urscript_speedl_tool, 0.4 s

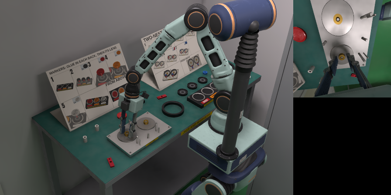R -82 1126 1249, -13 98 -17, 81 1 -59, 36. Base. Camera 2055, 0 60 80, 100 -1 0

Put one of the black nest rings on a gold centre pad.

speedl(in_tool([0.001, 0.001, -0.017, -0.01, 0.00, 0.01]), a=5)
rq_move(188)
set_base([0.000, 0.000, 0.000])
